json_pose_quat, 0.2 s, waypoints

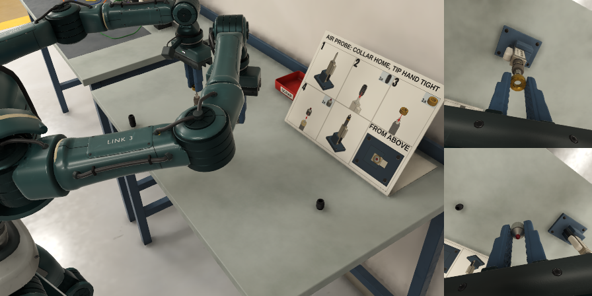R 520 -230 258, 0 0 -100, -57 82 0, 18. L 577 -2 224, -1 0 -100, 0 100 0, 21. Base. Camera -33 -880 850, 48 62 -62, 75 -66 -7
{"right": {"position": [0.520, -0.230, 0.258], "rotation": [0.001, 0.300, -0.954, -0.002], "gripper": 0.018}, "left": {"position": [0.577, -0.002, 0.224], "rotation": [0.003, 0.000, -1.000, -0.001], "gripper": 0.021}, "base": [0.000, 0.000, 0.000]}

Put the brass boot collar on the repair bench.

{"right": {"gripper": 0.000}, "left": {"position": [0.574, 0.008, 0.226], "gripper": 0.000}}
